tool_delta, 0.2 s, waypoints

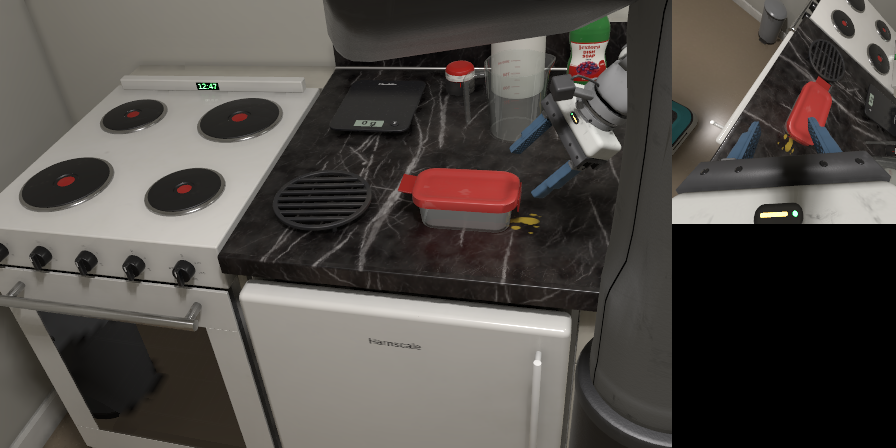R 204 579 856, -60 77 22, -23 -43 87, 68. Camera 742, -8 60 80, 99 13 0

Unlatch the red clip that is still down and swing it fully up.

R469511507492509515500
